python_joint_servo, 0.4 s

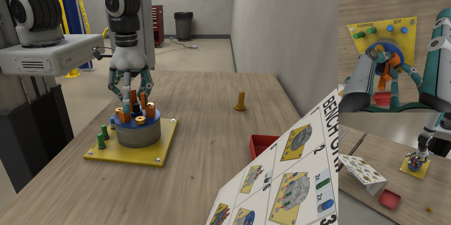R joints 18 10 138 0 32 -48, 389 -103 126, 0 0 -100, 87 50 0, 38, tips 0 -27 147, 111 -36 131, 16 22 146, -16 22 146, -113 -37 129. Torso joints 755. Base. Camera 626 -697 392, -19 87 -46, 98 20 -4
arm.servo_j([0.308, 0.179, 2.414, 0.003, 0.551, -0.830])
arm.gripper.move(0.038)
arm.move_thumb(0.000, -0.027, 0.147)
arm.move_index(0.111, -0.036, 0.131)
arm.move_middle(0.016, 0.022, 0.146)
arm.move_ring(-0.016, 0.022, 0.146)
arm.move_little(-0.113, -0.037, 0.129)
torso.move(0.755)
base.move(0.000, 0.000, 0.000)

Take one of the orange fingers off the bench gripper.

arm.servo_j([0.308, 0.221, 2.416, 0.004, 0.504, -0.831])
arm.gripper.move(0.039)
arm.move_thumb(0.000, -0.028, 0.146)
arm.move_index(0.113, -0.037, 0.129)
